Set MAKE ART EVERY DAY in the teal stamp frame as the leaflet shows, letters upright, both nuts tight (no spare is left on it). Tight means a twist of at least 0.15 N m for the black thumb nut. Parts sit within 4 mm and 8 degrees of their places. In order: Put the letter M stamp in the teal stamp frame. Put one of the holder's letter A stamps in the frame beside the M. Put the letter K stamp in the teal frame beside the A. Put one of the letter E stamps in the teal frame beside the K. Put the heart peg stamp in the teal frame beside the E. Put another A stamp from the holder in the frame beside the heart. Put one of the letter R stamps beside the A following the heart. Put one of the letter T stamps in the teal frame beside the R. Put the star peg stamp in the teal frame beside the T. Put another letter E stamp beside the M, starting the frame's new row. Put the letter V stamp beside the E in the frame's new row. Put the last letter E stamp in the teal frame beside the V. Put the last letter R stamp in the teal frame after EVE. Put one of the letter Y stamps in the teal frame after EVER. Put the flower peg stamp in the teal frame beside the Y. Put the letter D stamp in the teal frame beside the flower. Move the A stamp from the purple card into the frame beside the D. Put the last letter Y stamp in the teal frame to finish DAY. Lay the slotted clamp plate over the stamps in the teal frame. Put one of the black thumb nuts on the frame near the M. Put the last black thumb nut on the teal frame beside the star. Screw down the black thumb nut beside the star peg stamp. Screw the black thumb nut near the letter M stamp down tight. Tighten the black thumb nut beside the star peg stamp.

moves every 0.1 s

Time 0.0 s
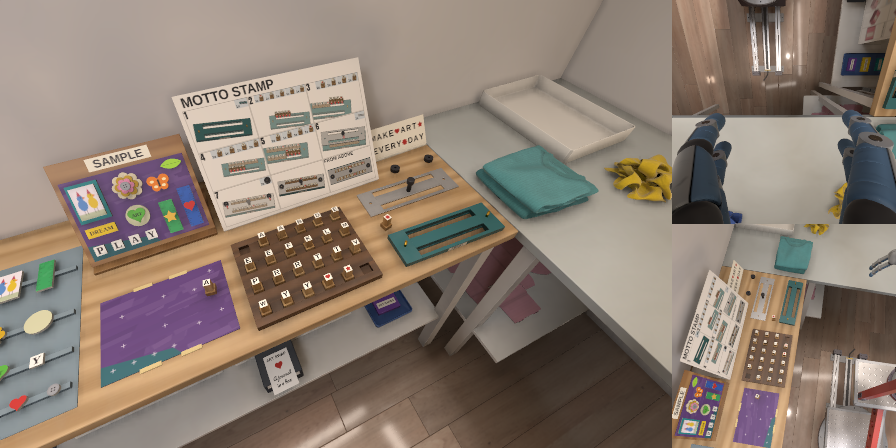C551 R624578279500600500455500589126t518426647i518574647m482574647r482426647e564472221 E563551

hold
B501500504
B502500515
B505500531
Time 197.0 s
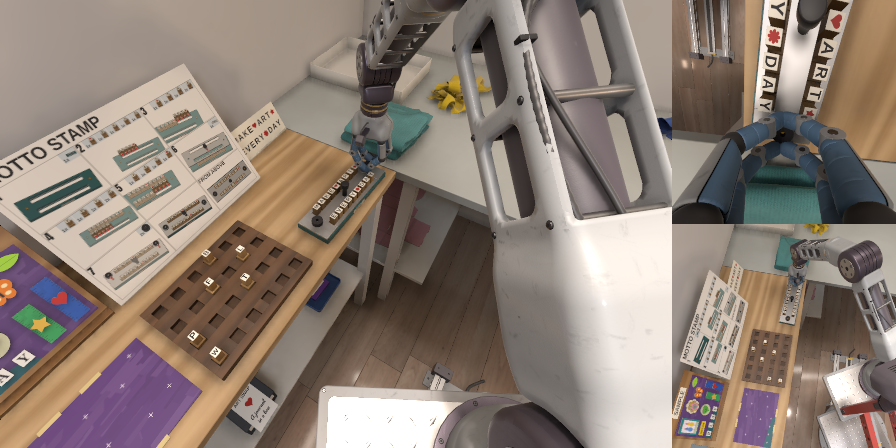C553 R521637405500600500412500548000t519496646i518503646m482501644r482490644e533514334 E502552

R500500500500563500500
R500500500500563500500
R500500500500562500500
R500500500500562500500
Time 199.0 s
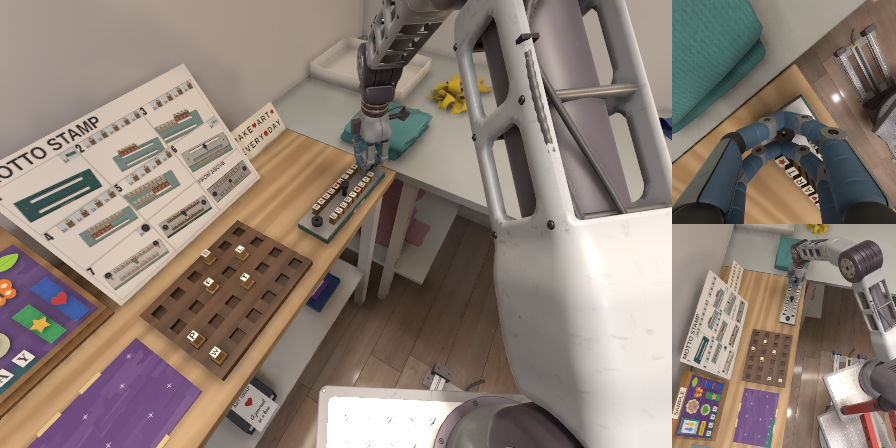C553 R521637405500600500538500408000t519497646i518504646m482502644r482490644e534514334 E502552

R500500501500495500500
R499498501500475500500
R499496501500452500500
R499495501500440500500
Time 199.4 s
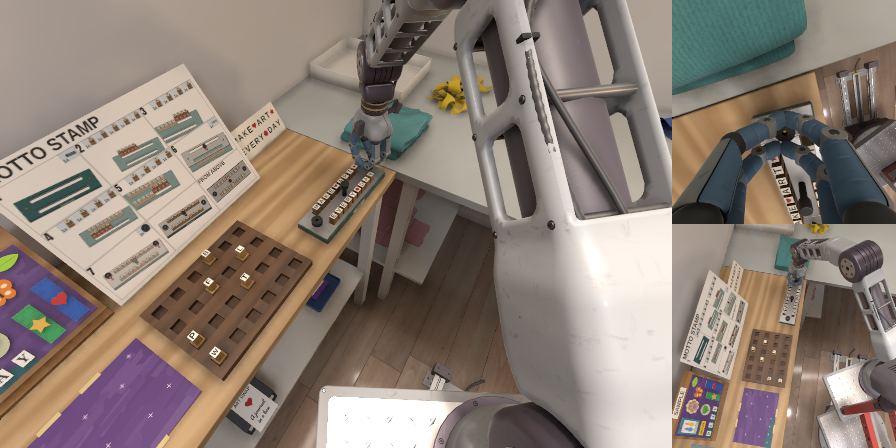C553 R521636406500600500575500434000t519496646i518505647m482502644r482490644e534513334 E502552

R500497500500438500500
R500500499500438500500
R500501499500438500500
R500501500500437500500
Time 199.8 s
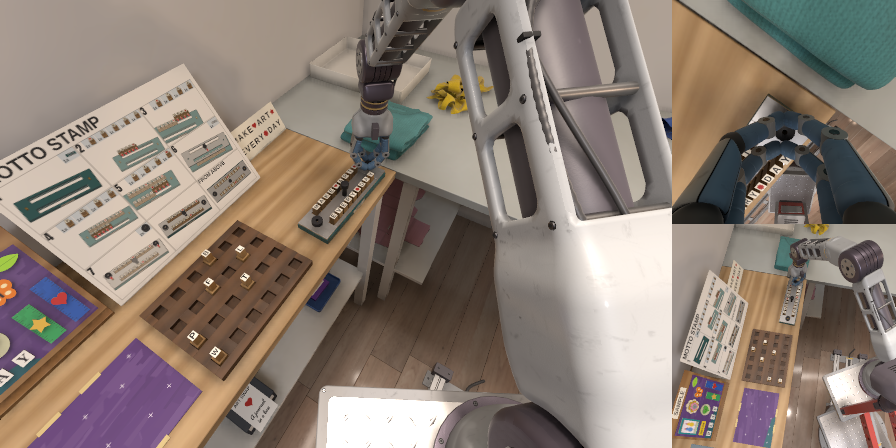C553 R521636406500600500599500517000t519495647i518506647m482501644r482490645e533513333 E502552

R500500501500437500500
R500500501500438500500
R500500501500438501500
R500500501500438501500
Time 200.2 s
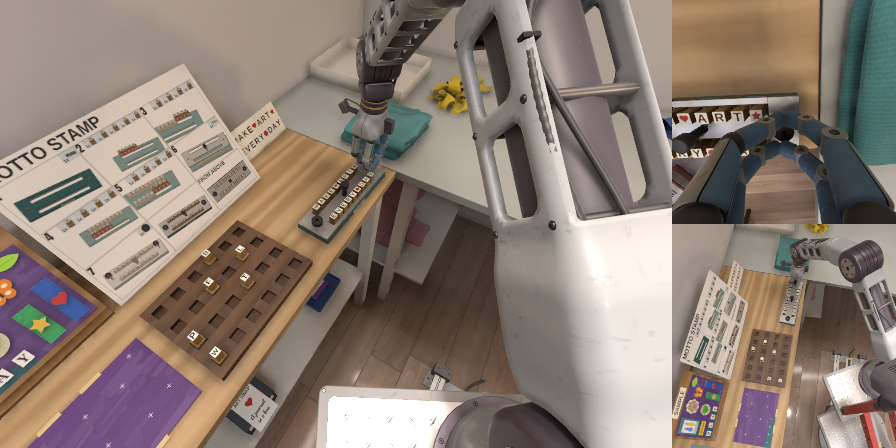C553 R521635406500600500548500588000t519495647i518506647m482500644r482489645e533513333 E502552

R501500501500438500500
R500501500500438500500
R500501499500437500500
R500501499500437500500
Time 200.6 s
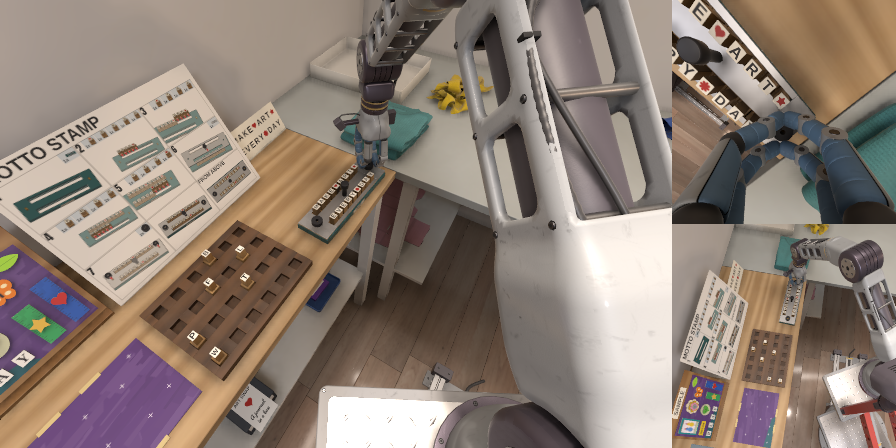C553 R521636406500600500461500592000t519495647i518506647m482501644r482489645e534513334 E502552

R500500500500438500500
R500500500500438500500
R500500500500438500500
R500500501500438500500
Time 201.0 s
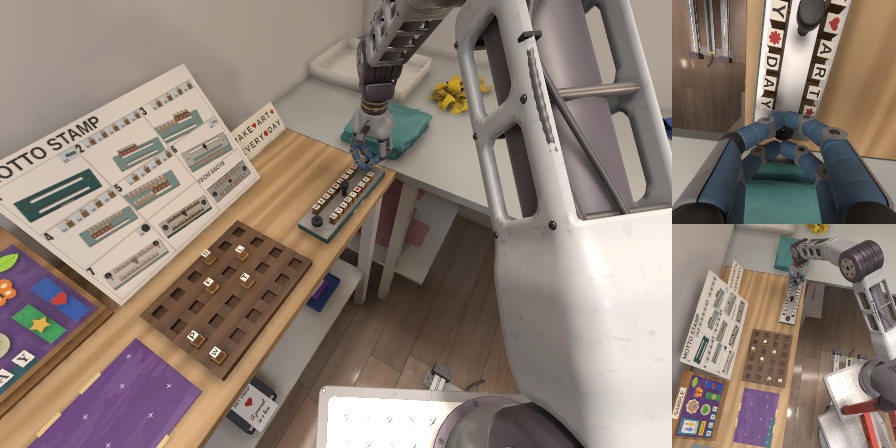C553 R521636405500600500404500527000t519496647i518506647m482501644r482489645e534513334 E502552

R500500501500438500500
R500500500500437500500
R500500500500437500500
R501501500500438500500i500481491
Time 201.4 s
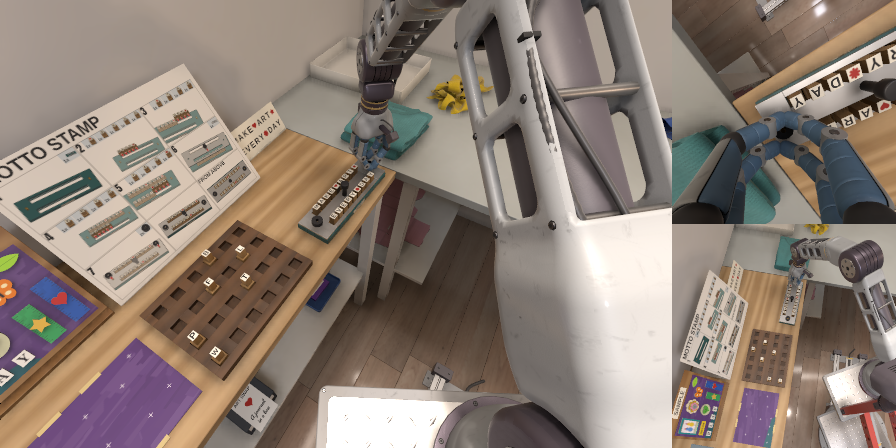C553 R521635405500600500419500441000t519497646i518505647m482501644r482489645e534513334 E502552

R501501500500438500500i500482491
R500500500500438500500
R499500500501442500500i500481490
R499502500501462500500
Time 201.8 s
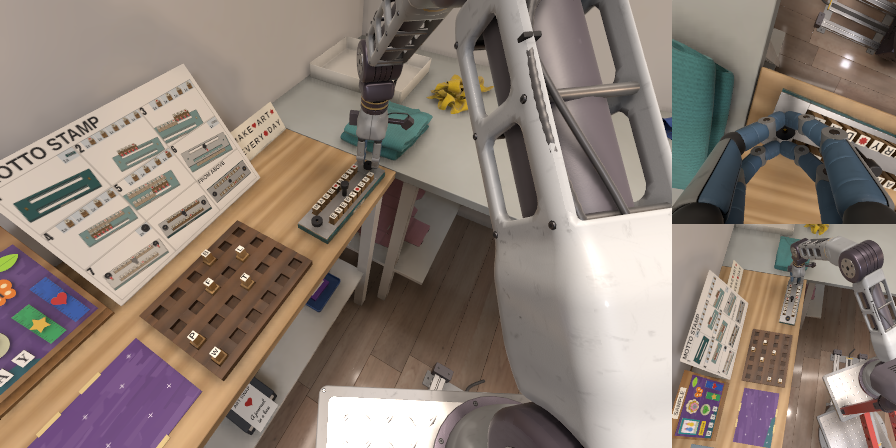C553 R521636405500600500490500401000t519496646i518506647m482501644r482489645e534513334 E502552

R500504500500489500500
R500504501500522500500t500510495i500483491m500493496r500509496
R500503501500548500500i500485492m500492496r500510496
R499502499500561500500t500511495i500483491m500490495r500512495
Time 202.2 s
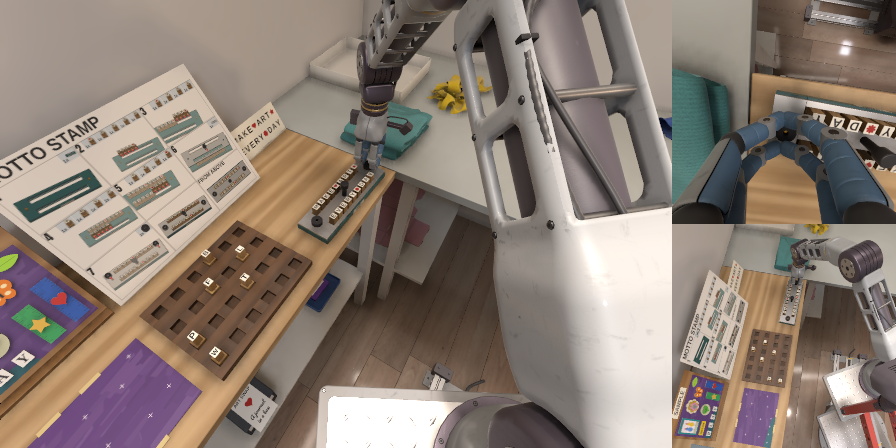C553 R521637406500600500453500412000t519496646i518504646m482501644r482489645e533514334 E502552

R499501499500563500500
R498501499500563500500
R499501500500564500500
R499501500500564500500
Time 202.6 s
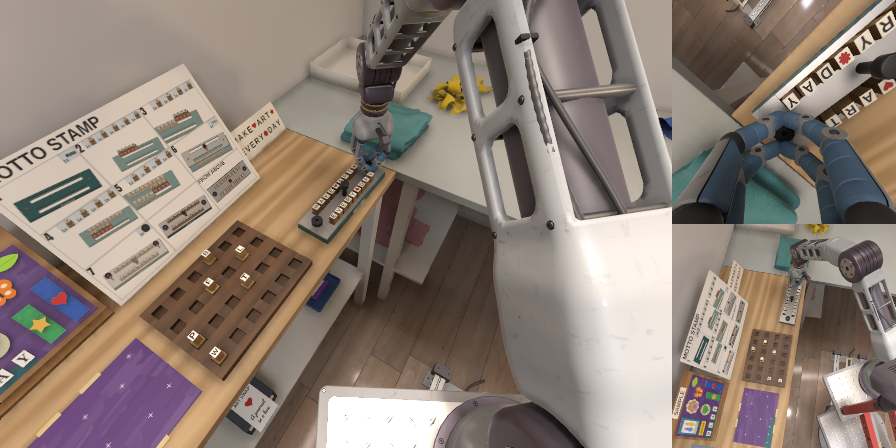C553 R521637405501600500402501482000t519495647i518505647m482501644r482489645e533514334 E502552

R499501501500564500500
R499501501500563500500
R499501501501563500500
R500500500501563500500
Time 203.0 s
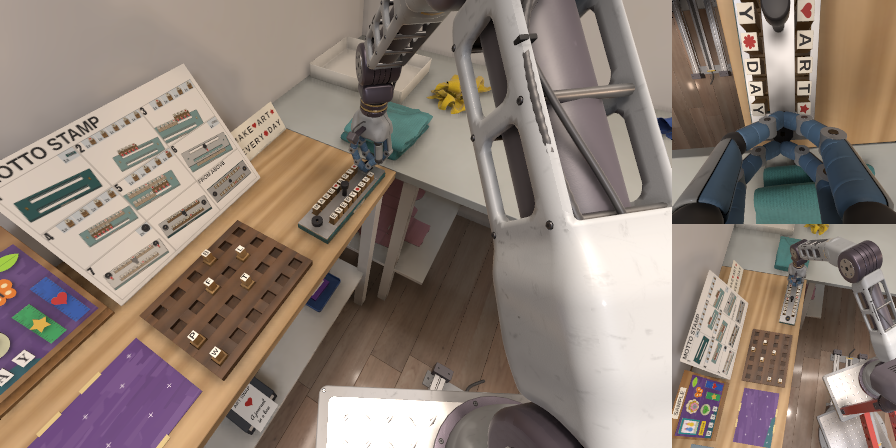C553 R521637406501600500425500566000t519496647i518503646m482501644r482490645e533514334 E502552

R500501500500563500500t499511494
R501501500500563501500
R500501500500562500500
R500500499500562500500
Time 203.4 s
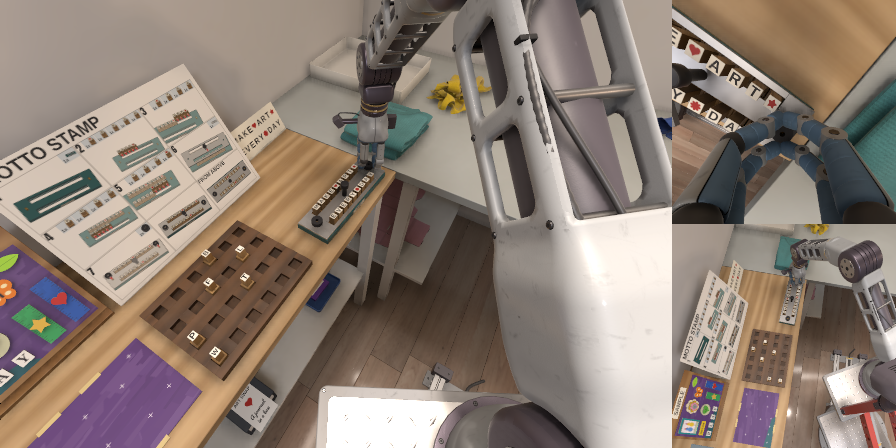C553 R521637406500600500505500600000t519495647i518505646m482501644r482490645e533514334 E502552

R500500499500562500500
R500500499500563500500
R499500500500563500500
R499500500500562500500
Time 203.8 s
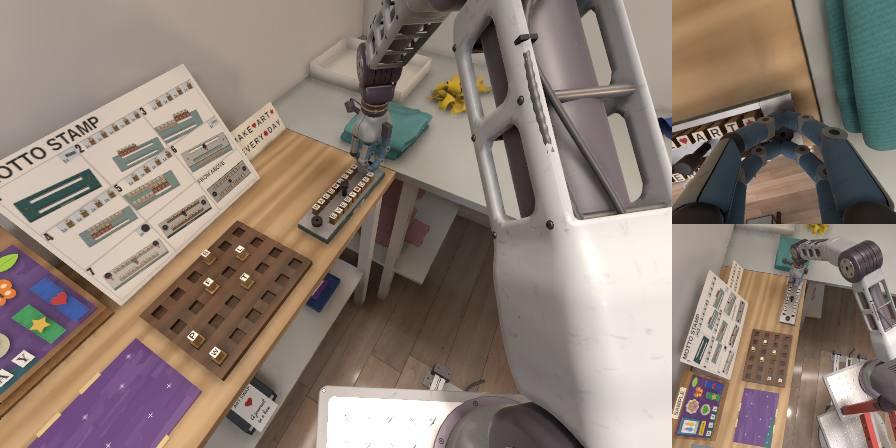C553 R521637406500600500582500558000t519495647i518505646m482502644r482490644e533514334 E502552

R499500500500562500500
R499501500501562500500
R499501500501563500500
R499501500500563500500
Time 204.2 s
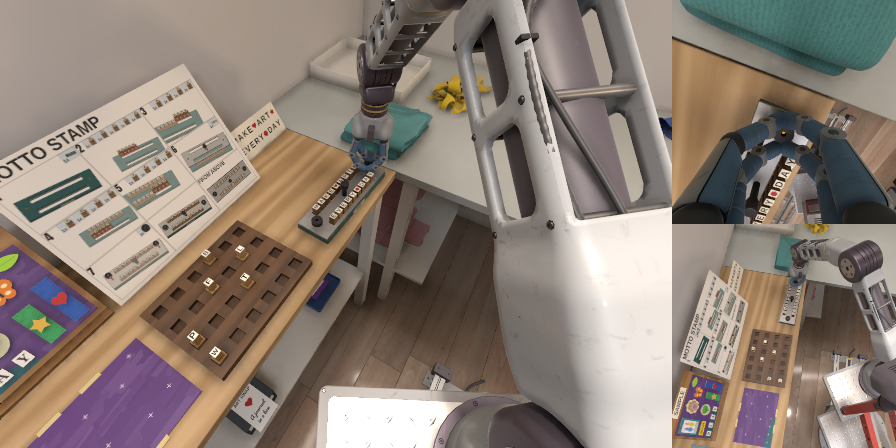C553 R521637405500600500596500472000t519496646i518503646m482502644r482490644e533514334 E502552

R499501501500562500500
R499501501500562500500m500488494
R499501501500558500500
R500501501500538500500
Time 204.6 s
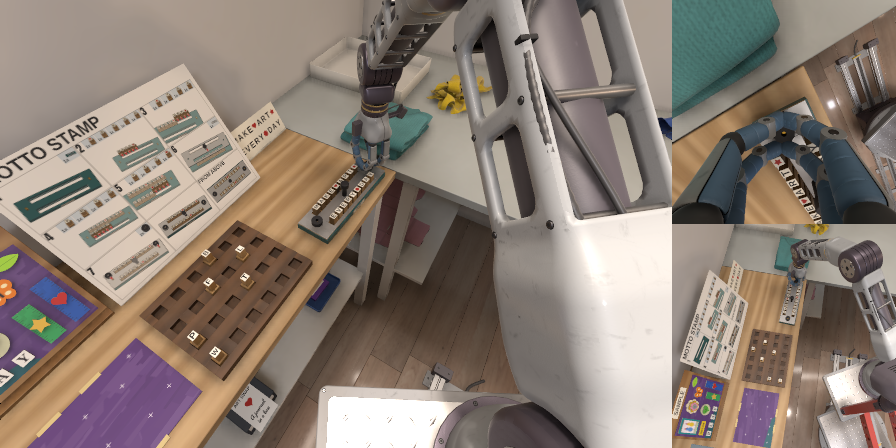C553 R521637405500600500544500410000t519496646i518503646m482502645r482491644e534514334 E502552

Ri500484492
hold
R499500501501500500500
hold
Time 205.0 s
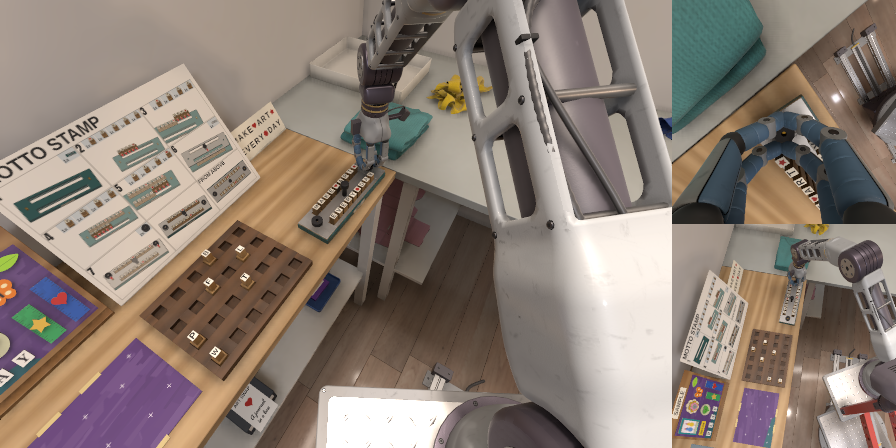C553 R521637405500600500538500408000t519496646i518503646m482502645r482491644e534514334 E502552

hold
R499498501500475500500
R499495500500449500500
R499495501500438500500
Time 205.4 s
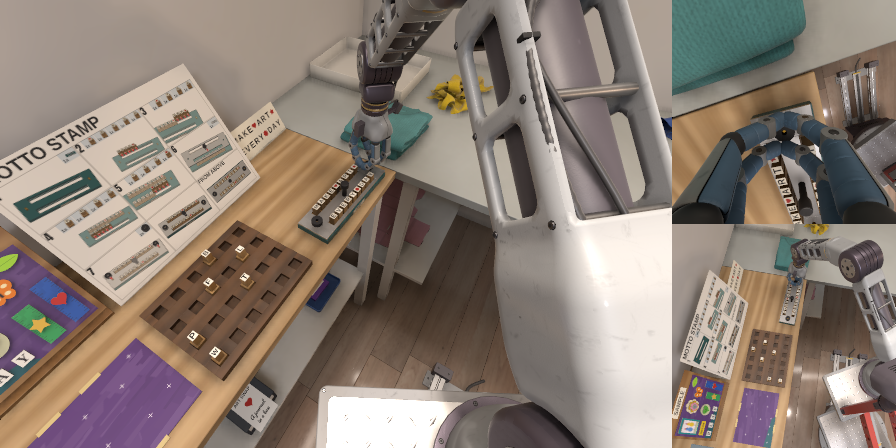C553 R521636405500600500575500434000t518496646i518505647m482502644r482491645e534513334 E502552

R499497500500437500500
R500500500500438500500
R500500500500438500500
R500501501500438500500
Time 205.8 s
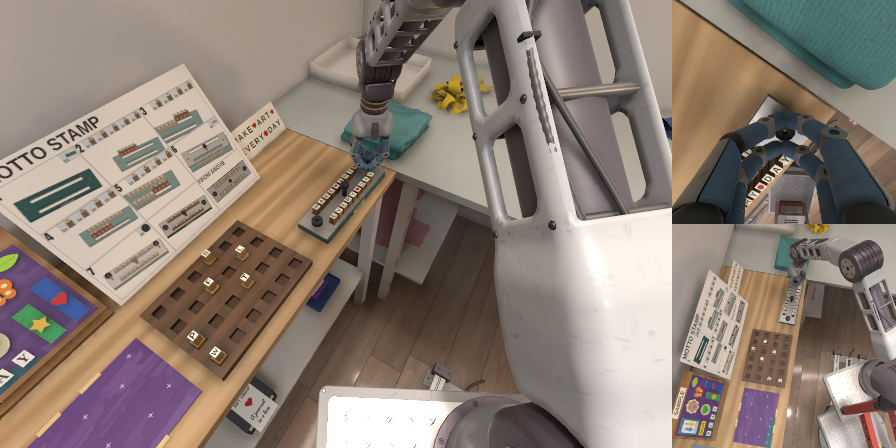C553 R521636406500600500599500517000t518495647i518505647m482502644r482491645e533513333 E502552

R500501501500437500500
R501500500500437500500
R501500500500438500500
R501500500500438500500
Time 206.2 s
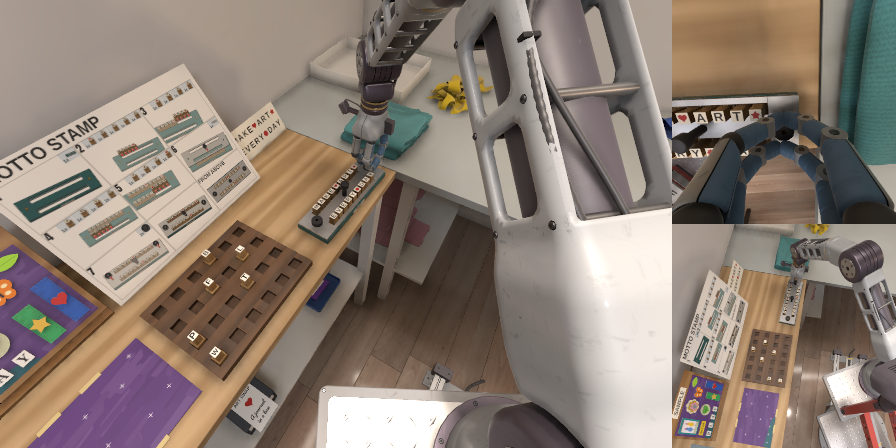C553 R521636406500600500548500588000t518495647i518505647m482501644r482490645e533513333 E502552

R500500500500438500500
R500500500500438500500
R500500500500438500500
R500500500500437500500
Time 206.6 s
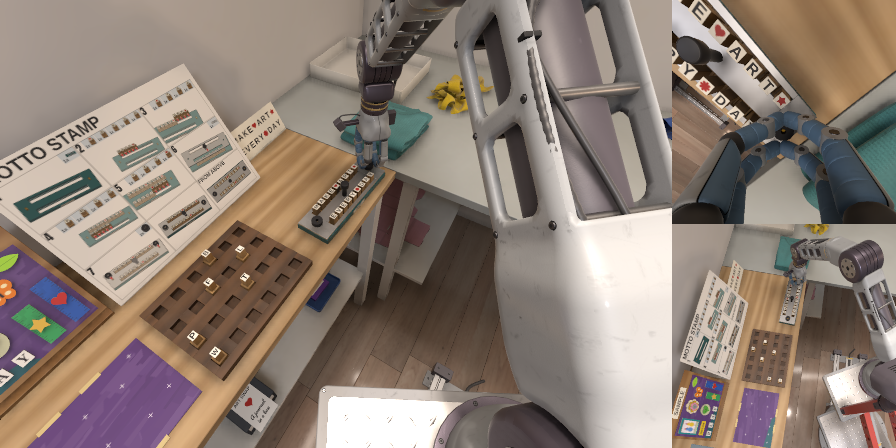C553 R521636405500600500461500592000t518495647i518505647m482501644r482490645e533513333 E502552

R500499500500437500500
R500500500499438500500
R500500500499438500500
R499501500500438500500
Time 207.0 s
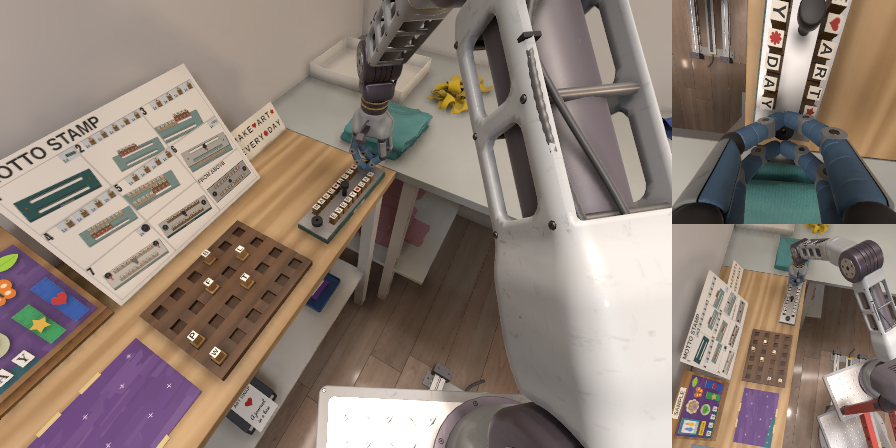C553 R521636405500600500404500527000t518495647i518505647m482501644r482490645e534513333 E502552

R499500500500438500500
R500500500500438500500
R500500500500437500500
R500500500500437500500
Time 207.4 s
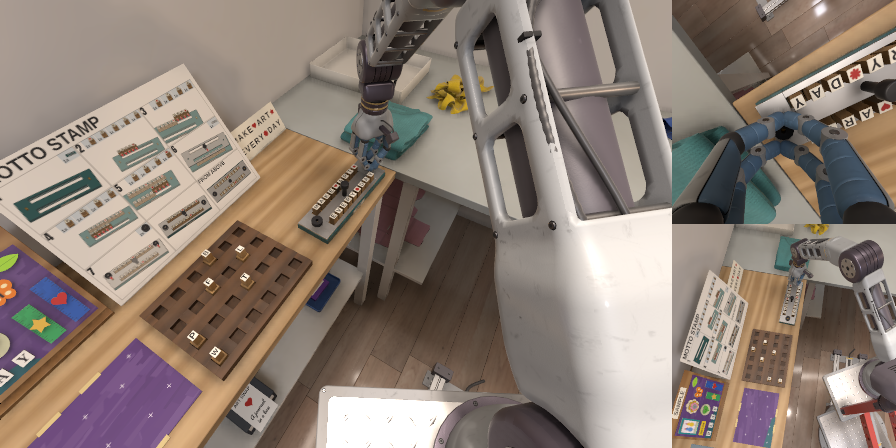C553 R521636405500600500419500441000t518495647i518505647m482501644r482490645e533513333 E502552

R500500501500438500500
R500501500500438500500
R501501500500442500500
R500503500500463500500
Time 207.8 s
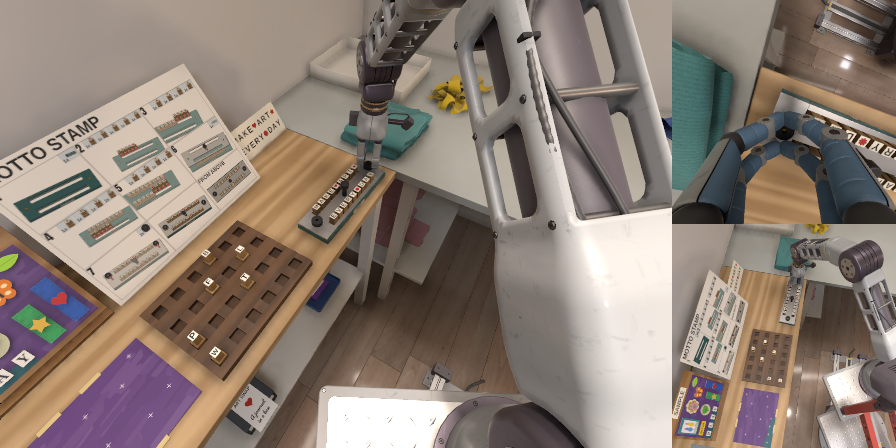C553 R521636405500600500490500401000t518495647i518505647m482501644r482490645e533513334 E502552

R500505500500489500500
R500505500500522500500t500511495i500484492m500492496r500509496
R500504500500548500500t500510495i500484492m500491495r500511495
R500504500500561500500t500511495m500490495r500512495
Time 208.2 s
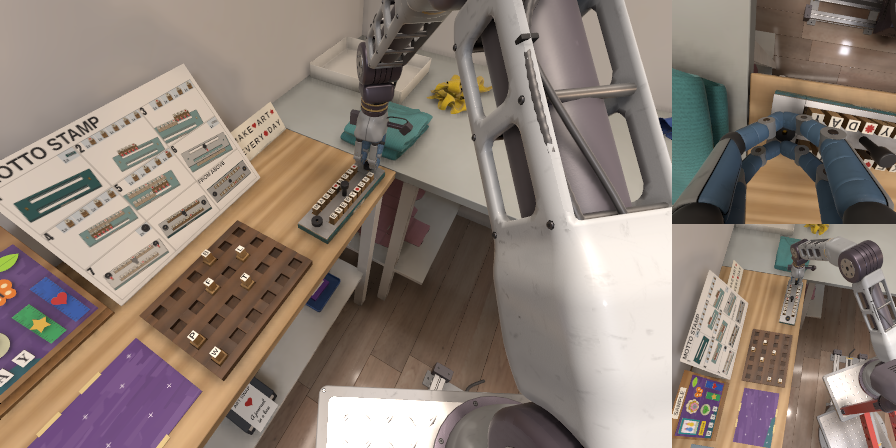C553 R521637405500600500453500412000t519495647i518502645m482501644r482490645e533514334 E502552

R500503500500563500500t500512494i500483492
R499502500500563500500i500486493
R499501500500564500500
R499501500500564500500
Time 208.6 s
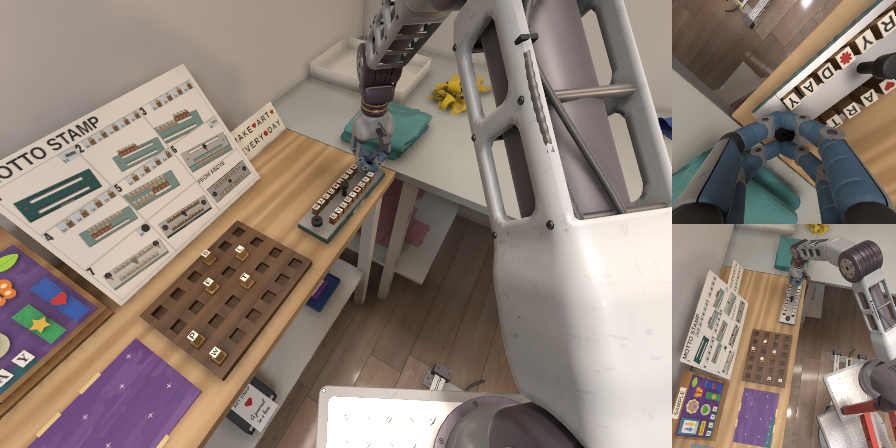C553 R521637405500600500402500482000t519494647i518501645m482501644r482490645e533514334 E502552

R499501500500564500500i500486493
R499501501500563500500
R499501501500563500500
R499501501501564500500
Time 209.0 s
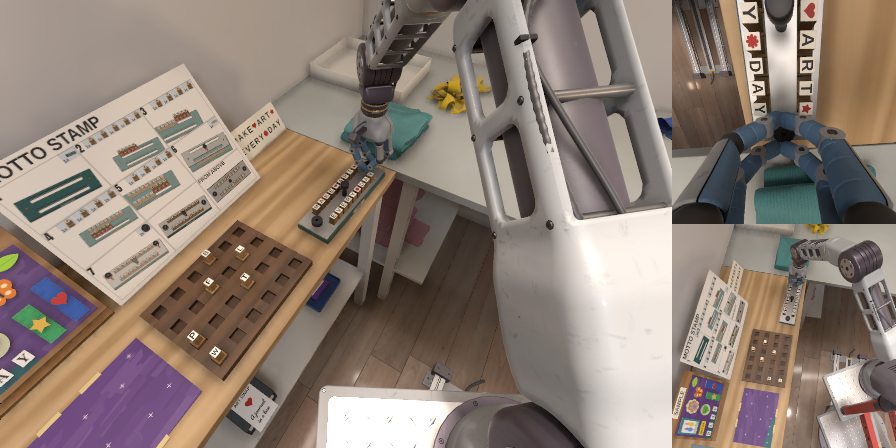C553 R521637405500600499424501565000t519492648i518501645m482501644r482490645e533514334 E502552

R499501501501564500500
R499501501500563500500
R499501501500563500500
R500501501500564500500
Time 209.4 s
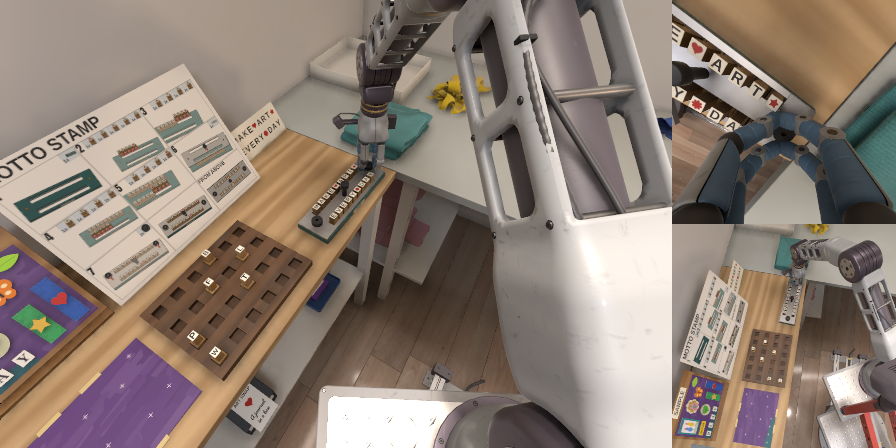C553 R521637406500600499504501600000t519492648i518501645m482501644r482490645e533514334 E502552

R500501501501564500500
R500501501501564500500
R500500501500563500500
R500501501500563500500
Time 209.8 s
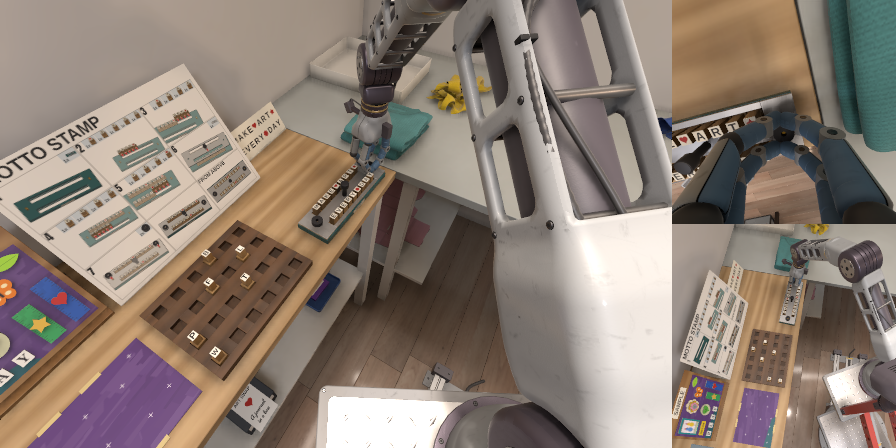C553 R521637406500600500581500559000t519492648i518502645m482501644r482490645e533514334 E502552

R500501501500564500500
R500501500500563500500m500489494
R500501500501563500500i500484492r500509496
R499501500501563500500
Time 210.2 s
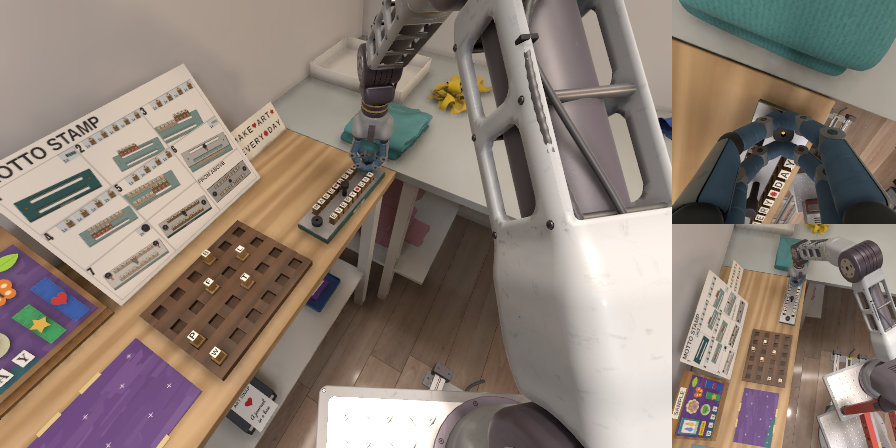C553 R521637405500600500596500472000t519492648i518502645m482500644r482492644e534514334 E502552

R499500500500562500500
R499500500500562500500i500485492
R500501500500558500500
R500501500500538500500
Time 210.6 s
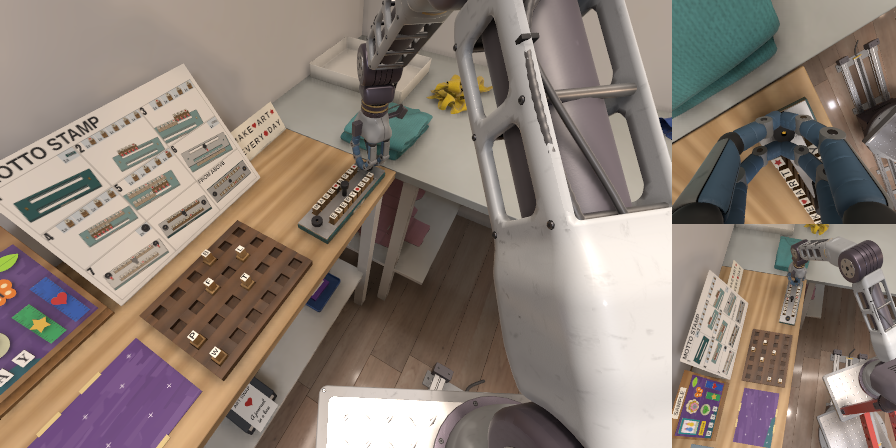C553 R521637405500600500544500410000t519492648i518502645m482500643r482492644e534514334 E502552

R500501500500515500500
hold
hold
R499498500500475500500
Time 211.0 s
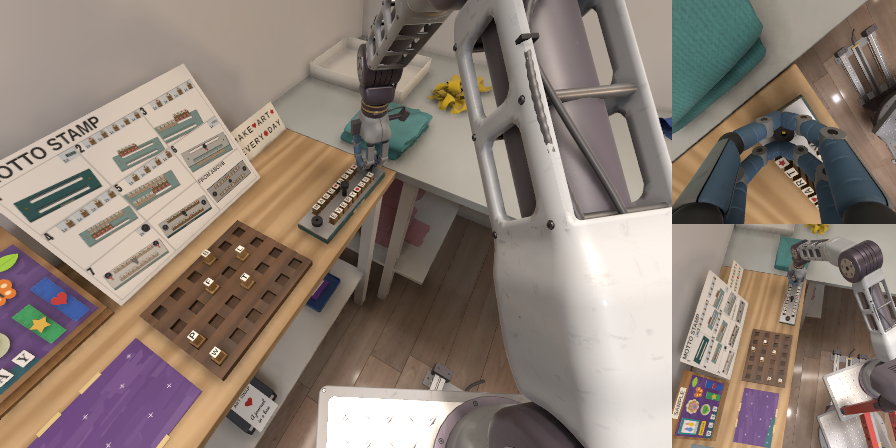C553 R521637405500600500541500409000t519492648i518502645m482499643r482491644e534514334 E502552

R499495500500450500500
R499495500500438500500
R500498500500438500500
R500500500500438500500i500486493
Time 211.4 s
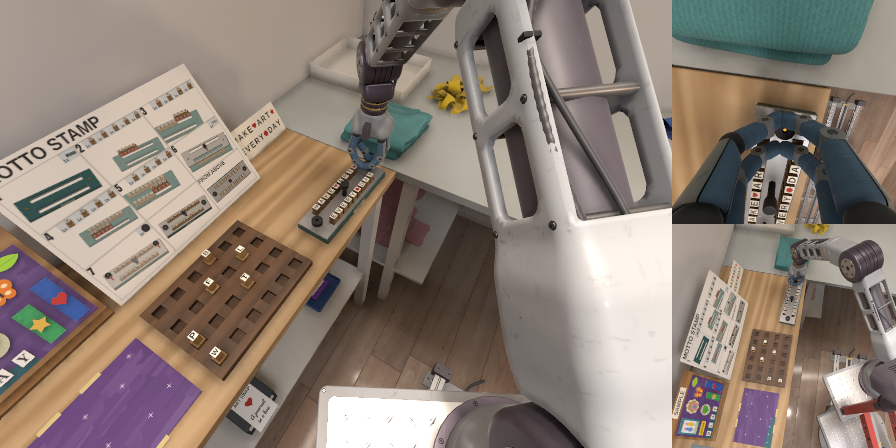C553 R521636405500600500596500473000t519494648i518502645m482500643r482489645e533513333 E502552

R500500500500438500500
R500500500500438500500
R501500500500438500500
R500500500500437500500
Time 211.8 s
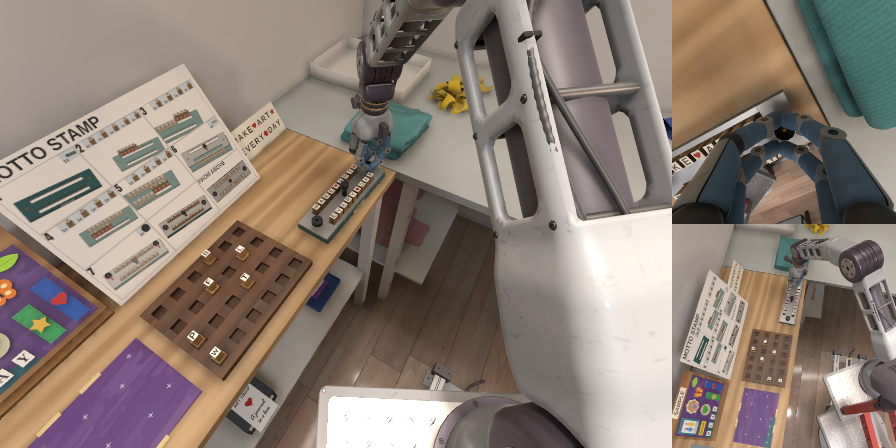C553 R521636405500600500581500558000t519493648i518503645m482500643r482489645e533513333 E502552

R500501500500437500500
R500501501500438500500
R500501501500438500500
R500500501500438500500
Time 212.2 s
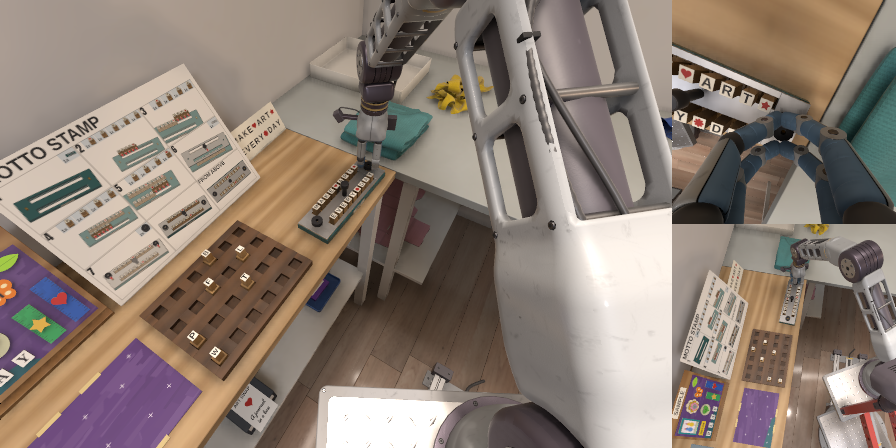C553 R521636406500600500505500600000t519493648i518503645m482500643r482489645e533513334 E502552

R500500500500438500500
R500500500500438500500
R500500500500437500500
R500500500500437500500
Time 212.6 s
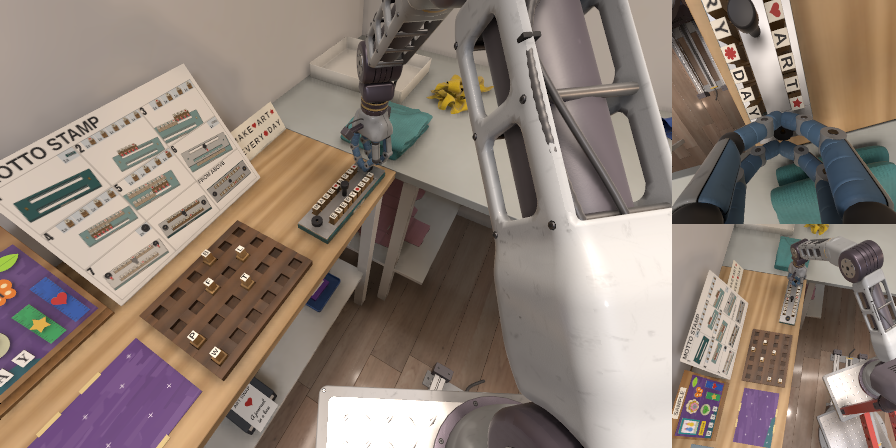C553 R521636405500600500425500566000t519493648i518503645m482500643r482489645e534513334 E502552

R500500500500438500500
R500500500500438500500
R500500501500438500500
R500500501500438500500
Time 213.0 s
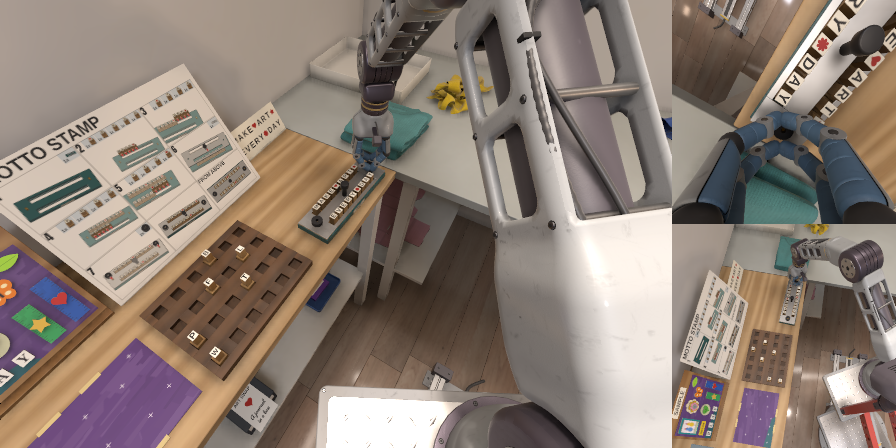C553 R521636405500600500402500483000t519493648i518503646m482500643r482489645e534513334 E502552

R500501500500438499500
R500501500500437499500
R500500500500437500500
R500500501500438500500
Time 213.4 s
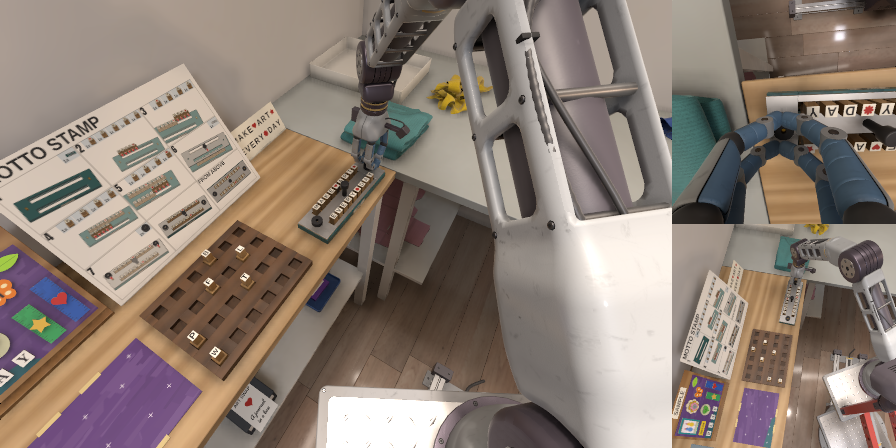C553 R521636405500600500453500412000t519493648i518503646m482500643r482489645e533513334 E502552

R500500501500442500500
R500503500500462500500
R500505500500489500500
R500505500500523500500
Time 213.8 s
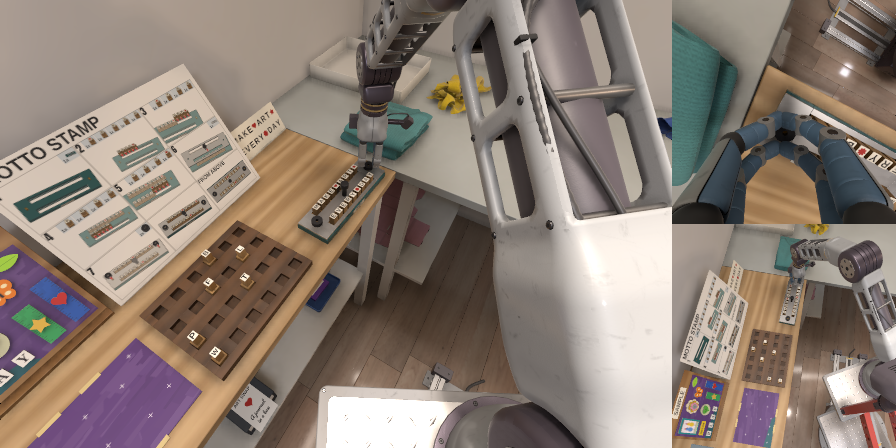C553 R521637406500600500490500401000t519495647i518502645m482500643r482489645e533514334 E502552

R500502500500548500500i500484492
R500502499500560500500i500487493
R499502499500563500500
R499501500500564500500
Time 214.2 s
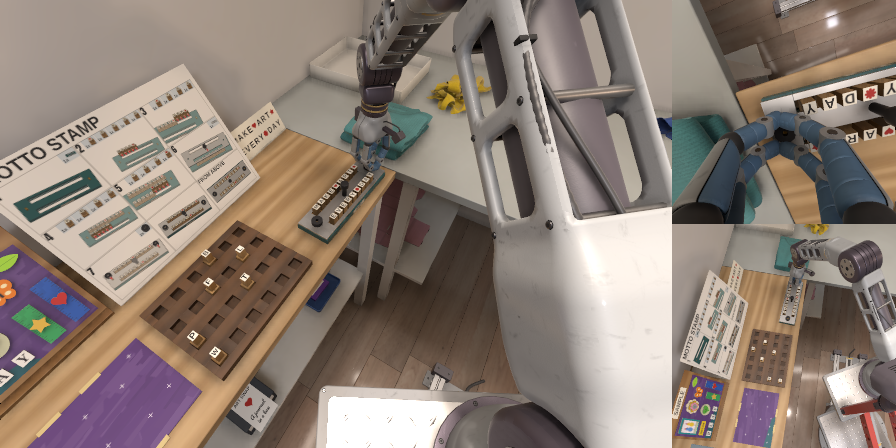C553 R521637405500600500419500441000t519493648i518501644m482500643r482489645e533514334 E502552

R499501500500564500500i500487494
R499501500501563500500
R499501500501563500500
R499501501500564500500
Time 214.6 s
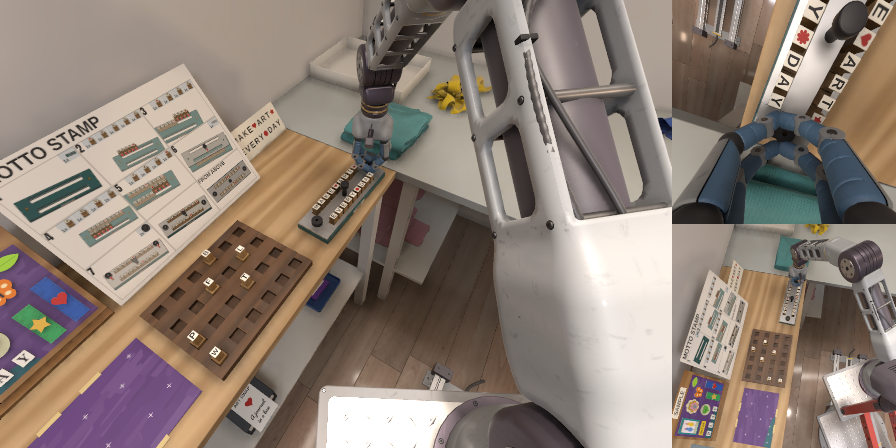C553 R521637405501600500404501526000t519492648i518500644m482500643r482489645e533514334 E502552

R499501501500564501500
R499501501500563500500
R500500501500563500500
R500501501500563500500
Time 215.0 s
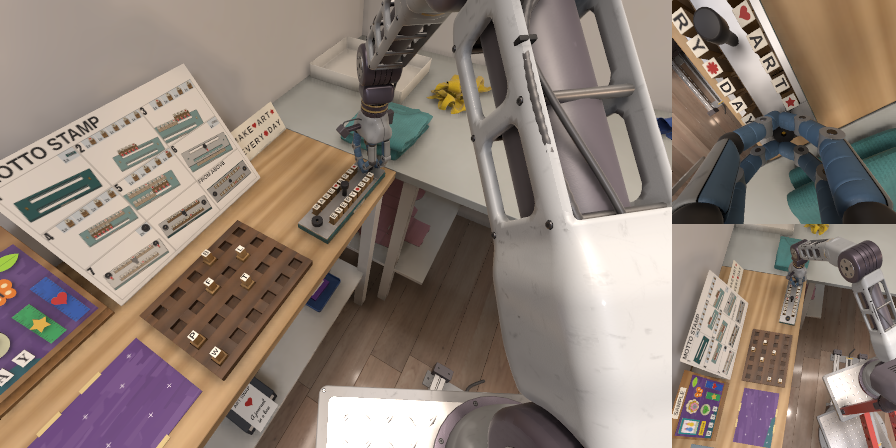C553 R521637405500600499461501592000t519491648i518500644m482500643r482489645e533514334 E502552

R500501500501563500500
R500501500501563500500
R500501501500563500500
R500500501500563500500
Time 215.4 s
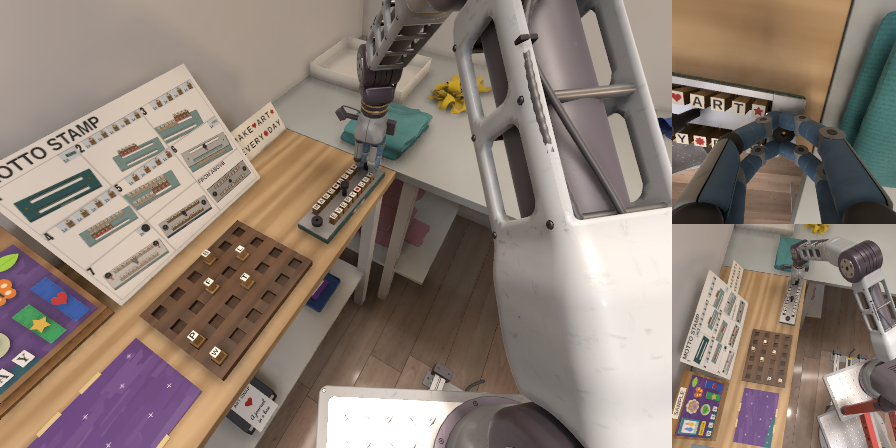C553 R521638406500600500548500588000t519491648i518500644m482500643r482489645e534514334 E502552

R500500500500563500500
R500500500500563500500
R500501500500562500500
R500500500500562500500r500511495
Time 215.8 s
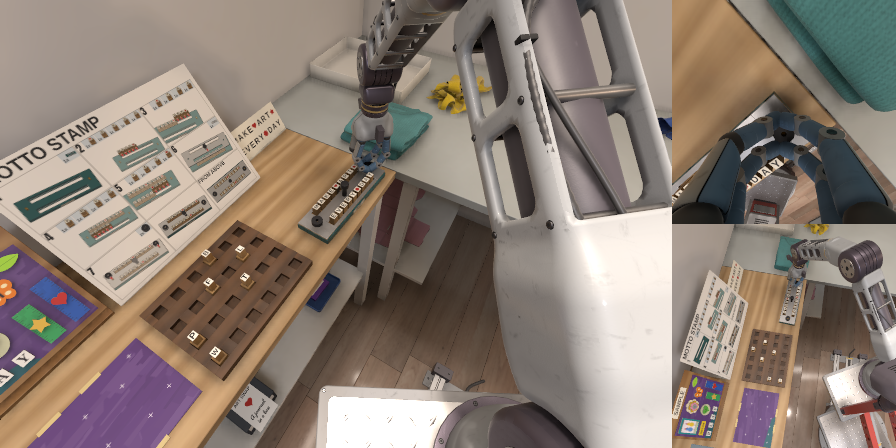C553 R521637406500600500599500517000t519492648i518500644m482500643r482490645e534514334 E502552

R500500500500562500500
R500501500500563500500
R500500500500563500500
R499502501500562500500
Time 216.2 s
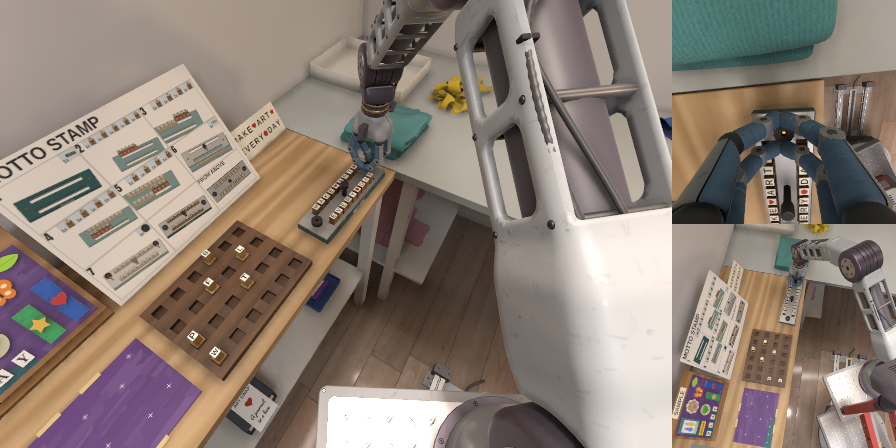C553 R521637405499600500574501433000t519492648i518501645m482501644r482490645e534514334 E502552

R499502501500558499500
R499502501500538499500
R499502501500515500500
hold
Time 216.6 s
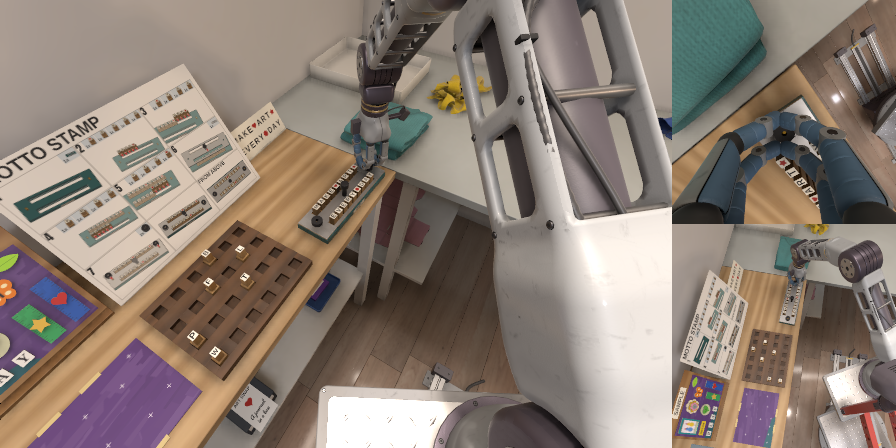C553 R521637405500600500538500407000t519492648i518501645m482501644r482490645e533514334 E502552

hold
R499499501500474500500
R499497501500449500500
R499497500500438500500
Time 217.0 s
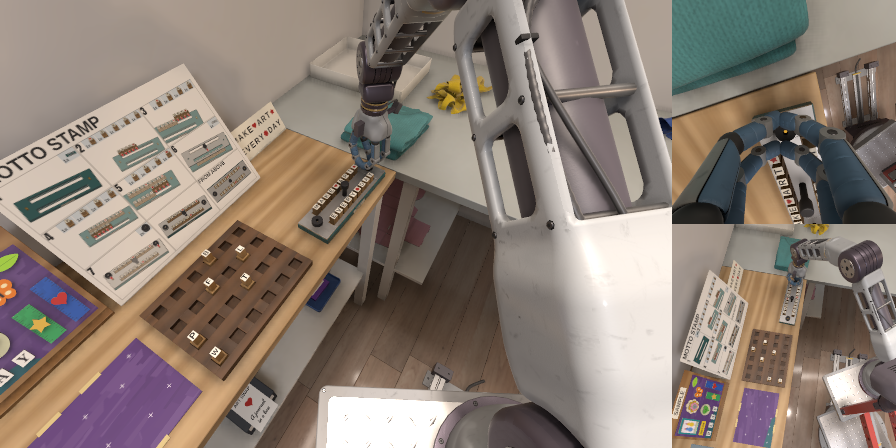C553 R521636406500600500575500434000t519492648i518501645m482501644r482490645e533514334 E502552

R499498500500438500500
R500500500500438500500
R500500500500438500500
R501500499500438500500
